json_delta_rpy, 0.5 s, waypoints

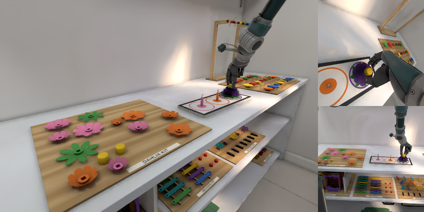R 266 -700 78, -1 0 -100, 48 -88 0, 38, tips 15 20 124, 24 73 125, 6 73 125, -10 40 66, -21 39 59. Base. Camera 100 158 261, 54 -77 -35, -82 -57 -2

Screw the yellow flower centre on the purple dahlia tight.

{"arm": {"position": {"x": -0.5, "y": -0.4, "z": -0.2}, "rotation": {"roll": 0.0, "pitch": -0.1, "yaw": 1.4}, "grip": 0.30, "thumb": {"thumb_x": 0.0, "thumb_y": 5.0, "thumb_z": 0.0}, "index": {"index_x": 0.0, "index_y": -4.0, "index_z": 0.0}, "middle": {"middle_x": 0.0, "middle_y": -5.0, "middle_z": 0.0}, "ring": {"ring_x": 0.0, "ring_y": 0.1, "ring_z": 0.1}, "little": {"little_x": 0.2, "little_y": -0.1, "little_z": 0.0}}, "base": {"forward": -1.0, "left": 0.0, "turn_left": 0.0}}
